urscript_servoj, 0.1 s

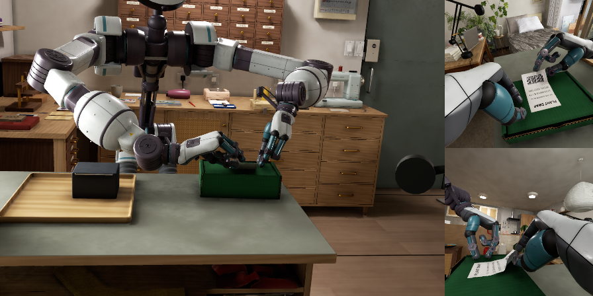R joints 112 26 -112 72 44 37 70, 846 128 970, -4 86 -52, 52 46 72, 0, tips 21 45 153, 24 72 154, 9 56 78. L joints 100 62 -79 104 74 -44 46, 778 234 951, -2 -41 -91, -99 11 -2, 3, tips 22 -41 153, 24 -74 155, 8 -55 93. Torso joints 435. Base. Camera 2190 -319 1361, -93 28 -24, 27 96 6
servoj([1.9491, 0.4476, -1.9599, 1.2631, 0.7744, 0.6427, 1.2202]) # right
rq_move(255) # right
set_thumb([0.021, 0.045, 0.153]) # right
set_index([0.024, 0.072, 0.154]) # right
set_middle([0.009, 0.056, 0.078]) # right
servoj([1.7496, 1.0896, -1.3842, 1.8168, 1.2937, -0.7607, 0.7988]) # left
rq_move(249) # left
set_thumb([0.022, -0.041, 0.153]) # left
set_index([0.024, -0.074, 0.155]) # left
set_middle([0.008, -0.055, 0.093]) # left
set_torso([0.435])
set_base([0.000, 0.000, 0.0000])

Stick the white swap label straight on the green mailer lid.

servoj([1.9558, 0.4483, -1.9590, 1.2668, 0.7735, 0.6382, 1.2264]) # right
set_thumb([0.022, 0.045, 0.152]) # right
set_index([0.024, 0.071, 0.154]) # right
servoj([1.7478, 1.0881, -1.3851, 1.8153, 1.2908, -0.7588, 0.7997]) # left
rq_move(250) # left
set_thumb([0.021, -0.041, 0.153]) # left
set_index([0.023, -0.075, 0.155]) # left
